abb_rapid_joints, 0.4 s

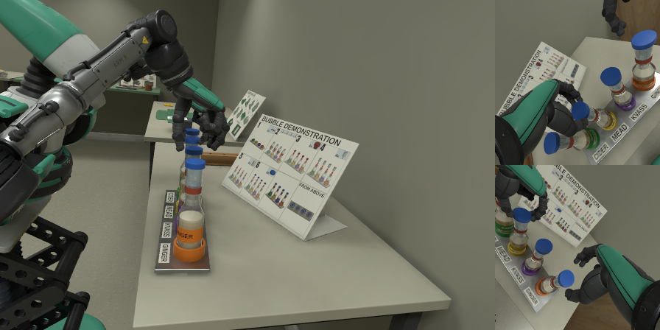R joints 129 71 -70 121 98 -89 32, 453 -208 1068, 0 0 -100, 93 37 0, 56, tips 15 11 124, 24 82 125, 7 83 125, -10 40 66, -22 39 60. L joints 145 34 -94 115 94 -75 64, 463 -7 1030, -1 1 -100, -94 34 1, 32, tips 16 -22 124, 24 -69 125, 6 -70 124, -10 -43 56, -22 -42 51. Torso joints 130. Base. Camera 385 -835 1231, 26 92 -30, 96 -24 12
T_ROB_R: MoveAbsJ [128.8,70.6,-70.3,120.9,98.5,-89.1,32.4], vmax, fine, tool0;
T_ROB_R: g_MoveTo 56.3;
T_ROB_R: Set_thumb [15.0,10.8,124.4];
T_ROB_R: Set_index [24.0,81.7,125.5];
T_ROB_R: Set_middle [6.7,82.5,124.9];
T_ROB_R: Set_ring [-9.8,40.3,66.2];
T_ROB_R: Set_little [-21.7,38.9,59.8];
T_ROB_L: MoveAbsJ [144.9,34.0,-94.1,114.5,93.8,-75.4,63.7], vmax, fine, tool0;
T_ROB_L: g_MoveTo 32.4;
T_ROB_L: Set_thumb [16.3,-22.0,124.3];
T_ROB_L: Set_index [24.5,-69.3,124.7];
T_ROB_L: Set_middle [6.0,-69.6,124.1];
T_ROB_L: Set_ring [-10.5,-42.8,56.2];
T_ROB_L: Set_little [-22.1,-42.0,50.8];
Set_torso [129.6];
Set_base [0.0,0.0,0.0];

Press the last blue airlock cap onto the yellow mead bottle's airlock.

T_ROB_R: MoveAbsJ [128.9,70.6,-70.3,120.8,98.6,-89.2,32.4], vmax, fine, tool0;
T_ROB_R: g_MoveTo 56.4;
T_ROB_R: Set_thumb [15.1,10.9,124.4];
T_ROB_R: Set_index [24.0,81.6,125.5];
T_ROB_R: Set_middle [6.6,83.3,124.9];
T_ROB_R: Set_ring [-9.9,40.3,65.4];
T_ROB_R: Set_little [-21.5,38.9,59.9];
T_ROB_L: MoveAbsJ [145.2,33.7,-93.3,113.5,94.9,-76.4,62.7], vmax, fine, tool0;
T_ROB_L: g_MoveTo 17.7;
T_ROB_L: Set_thumb [20.1,-60.6,109.9];
T_ROB_L: Set_index [21.9,-51.7,119.7];
T_ROB_L: Set_middle [5.6,-51.7,117.6];
T_ROB_L: Set_ring [-10.7,-43.1,56.1];
T_ROB_L: Set_little [-21.6,-41.6,51.2];
Set_base [0.0,-0.1,0.0];
